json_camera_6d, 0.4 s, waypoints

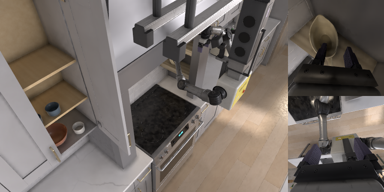R 502 -407 1907, 4 70 71, 66 -55 51, 94. L 367 -416 2488, 18 -9 98, 98 13 -17, 50. Base. Camera 1892, -4 -70 -71
{"right": {"position": [0.502, -0.407, 1.907], "rotation": [-0.748, -0.448, 0.489, 0.662, -0.551, 0.508], "gripper": 0.094}, "left": {"position": [0.367, -0.416, 2.488], "rotation": [0.108, -0.987, -0.115, 0.977, 0.126, -0.170], "gripper": 0.050}, "base": [0.000, 0.000, 0.000]}

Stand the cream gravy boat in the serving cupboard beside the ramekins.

{"right": {"position": [0.502, -0.407, 1.907], "rotation": [-0.748, -0.449, 0.489, 0.662, -0.551, 0.508], "gripper": 0.094}, "left": {"position": [0.382, -0.422, 2.544], "rotation": [0.099, -0.993, -0.070, 0.982, 0.108, -0.157], "gripper": 0.050}, "base": [0.000, 0.000, 0.000]}
